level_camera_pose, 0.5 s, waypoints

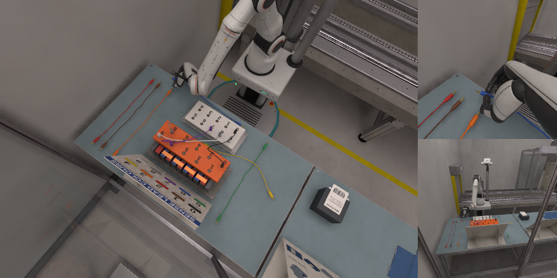R -122 1076 738, -56 82 11, 25 4 97, 0, tips 24 50 154, 26 78 156, 9 61 96, -14 58 85, -30 57 77. Base. Camera 1113, 5 94 35, 100 -5 0
R469769435444582511525504597000t500500500i500500500m500500500r500500500l500500500 B500500500

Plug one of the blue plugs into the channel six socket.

R467736439438579500502502600000t501504499i501497499m500502498r499502499l500500499
